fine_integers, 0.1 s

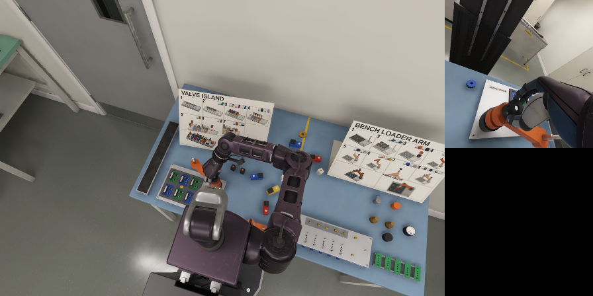R 320 96 974, 0 0 -100, -86 51 0, 26, tips 13 19 104, 20 58 105, 5 59 105, -9 36 47, -19 35 42. Base. Camera -8 -71 2076, 39 14 -91, 27 -96 -3
32005,9631,97425,15532,-27282,4,2646,1279,1913,10428,2003,5778,10524,518,5860,10499,-897,3613,4665,-1851,3498,4243,0,0,0

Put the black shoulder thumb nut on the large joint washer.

31989,9659,96792,15532,-27284,0,1155,1498,3841,9884,1849,4744,10241,491,4926,10165,-868,3586,4685,-1793,3420,4322,3,-11,-1
